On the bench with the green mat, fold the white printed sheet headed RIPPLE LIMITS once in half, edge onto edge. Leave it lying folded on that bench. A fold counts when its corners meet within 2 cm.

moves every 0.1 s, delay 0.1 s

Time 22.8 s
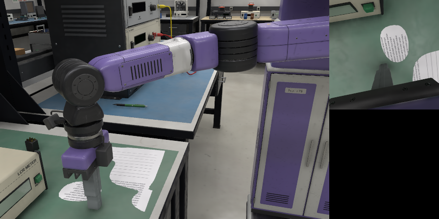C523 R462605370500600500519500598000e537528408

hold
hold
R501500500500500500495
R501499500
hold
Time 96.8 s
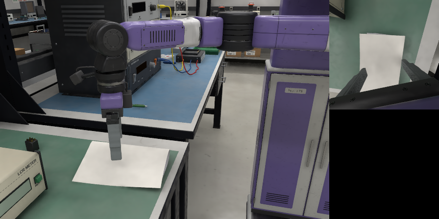C523 R468592409500600500487500599098e546525442

R499501494500513500500
R499502495500512500503
R499503497500511501500
R500504498500510501500
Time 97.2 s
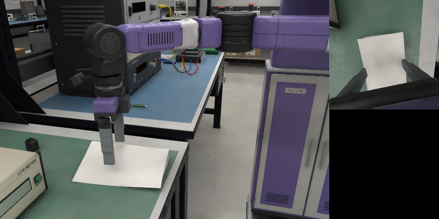C523 R467594406500600500509500600101e545525440

R501505499500508500495
R502504501500504500500
R502503502
R503502504
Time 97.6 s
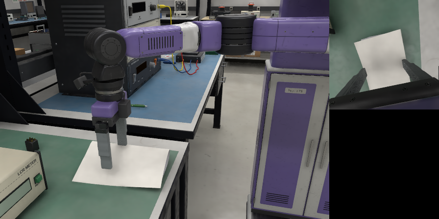C523 R467596406500600500519500598100e545526440

R503502505
R502503507
R502505507
R503506507
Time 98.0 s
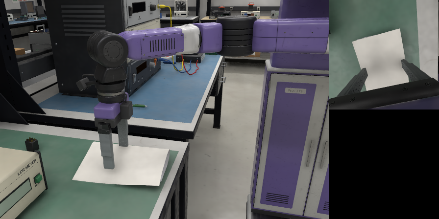C523 R468598408499600500519500598096e546527442

R503507506
R503507505
R502507505e502501502
R501507503
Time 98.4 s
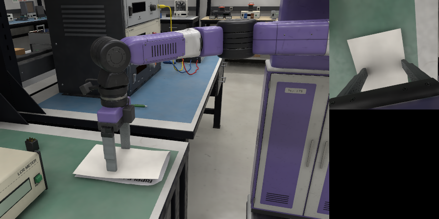C523 R469602411500600500519500598096e547530444

R501507502
R502508501
R501505500499500500500
R501504499
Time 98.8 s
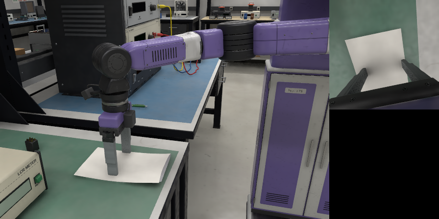C523 R469605412500600500519500598096e548531444

R502506499
R502508499499500500500
R502509499
R502509499498500500500
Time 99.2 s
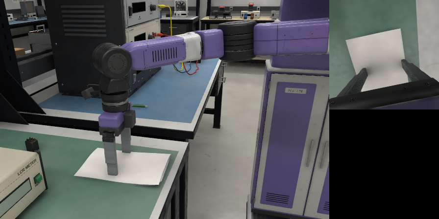C523 R469605412499600500519500598096e548531444

hold
hold
hold
hold
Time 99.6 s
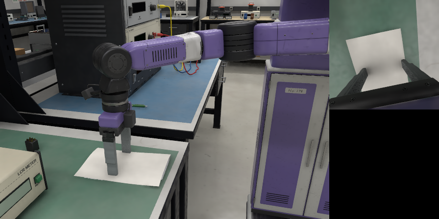C523 R469605412499600500519500598096e548531444

hold
hold
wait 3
R502507499499500500500
R501505499500500500500
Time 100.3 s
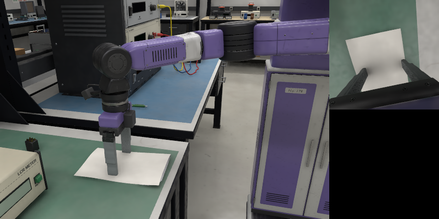C523 R469605412499600500519500598096e548531444

R501502499502500500500
R501501500503500499500
R501500500505500499500
R501499500506500499500
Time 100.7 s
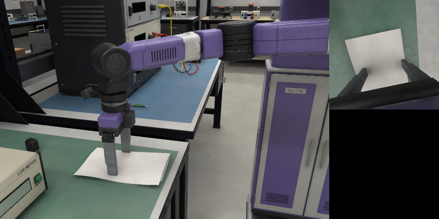C523 R469605411500600502519498598096e547531443

R501499500507500499500
R501498500508500499500
R501498500509500498500
R501497500509500498500
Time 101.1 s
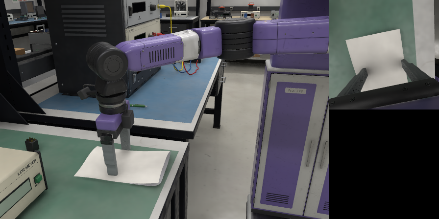C523 R469603411502599511519489598096e545529439

R501497500510500498500
R501497499510500498500
R501497499510500498500
R501497499510500498500
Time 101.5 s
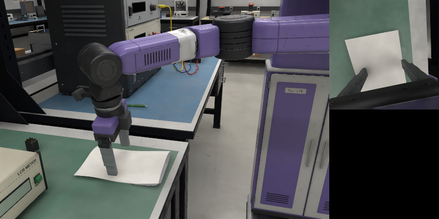C523 R469602411504597523518476595095e542527432

R501497499511500498500
R501497499511500499500
R502498499510500499500e495496480
R502498499508500498500
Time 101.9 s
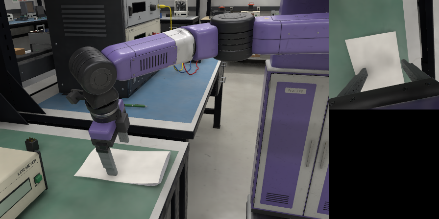C523 R469600411506593536517463591095e540526425

R502499499507500498500
R502499499506500499500
hold
hold
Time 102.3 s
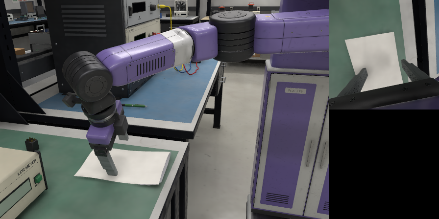C523 R469598410508590543517456588095e538524418

hold
hold
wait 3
R502499501
R502497500
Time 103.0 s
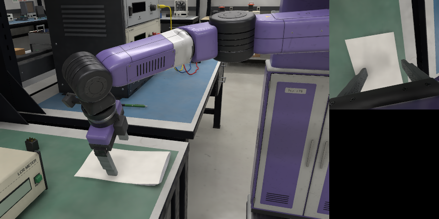C523 R469598410508590544517456588095e538524418

R501495500
R500493500500500500500
R500493500499500500500
R501493500497500501500
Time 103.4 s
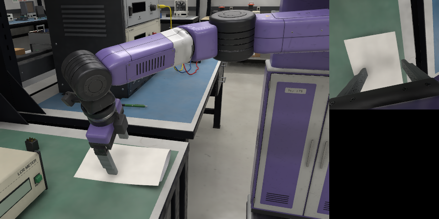C523 R469597410508589544517455588096e538524418

R501493501495500501500
R501494501493500501500
R502495502491500502500
R501495503490500502500
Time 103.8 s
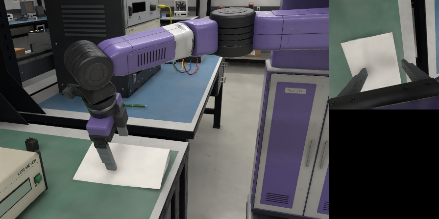C523 R469595410507592538517462591096e539522423

R501496503488500502500
R502497501487500502500
R502497502486500503500
R501498501486500503500
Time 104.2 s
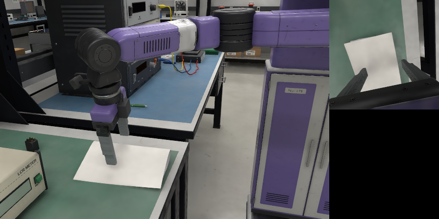C523 R469594411504598521518479596096e543523434

R501499501488500503500e510503521
R501499499489500502500
hold
R502500500498500500500
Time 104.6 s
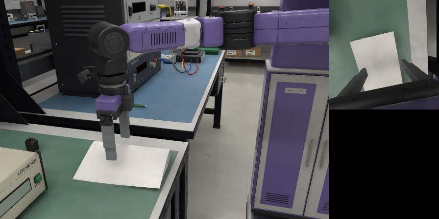C523 R469593411500600502519498598096e547524443

R501498500
hold
hold
hold
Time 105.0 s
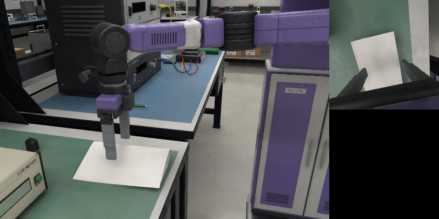C523 R469594411500600501519500598096e548525444

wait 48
R502493499500500500504
R503486499500500500511
R505481499
R507478499500500500504
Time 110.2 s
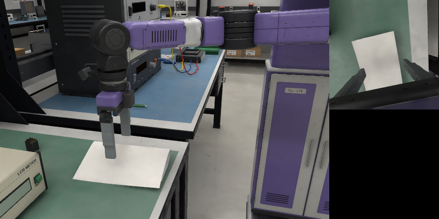C523 R469592411500600501518499598105e548524444

R509477499
R511477499
R513477498
R514476495
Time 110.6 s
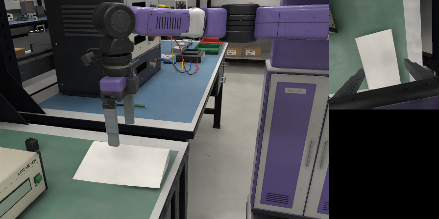C523 R473582411499600501519499598110e549520447

R517475494
R519475494
R523475494e508488512
R527476494
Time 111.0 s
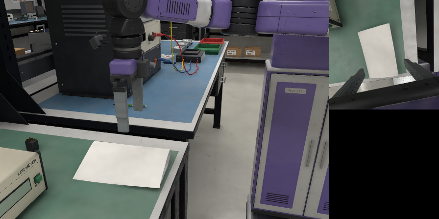C523 R479573409499600501519499598110e552516451

R529479493e511486515
R530482492e513480514
R531484493e513481514
R531487494
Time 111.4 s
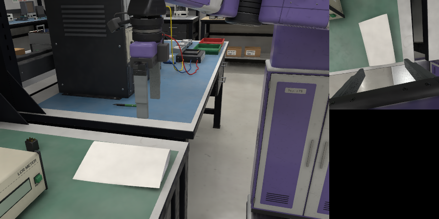C523 R491563405499600501519499598110e556509458

R528487494e510492510
R525491494e511487509
R520493495e510482507
R516495496
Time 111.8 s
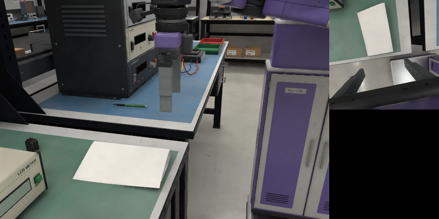C523 R504558402499600501518499598110e561504463

R509498497
hold
R501499500
hold
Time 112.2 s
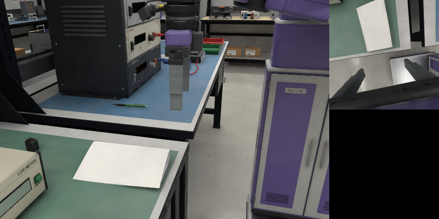C523 R508557401500600501519499598110e563501464

hold
hold
hold
hold
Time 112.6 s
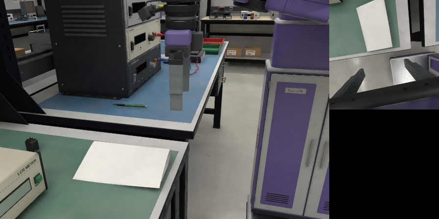C523 R508557401500600501519499598110e563501464

hold
hold
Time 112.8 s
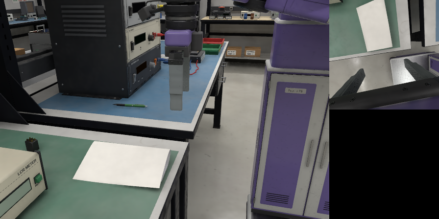C523 R508557401500600501519499598110e563501464

hold
hold
hold
hold
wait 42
done
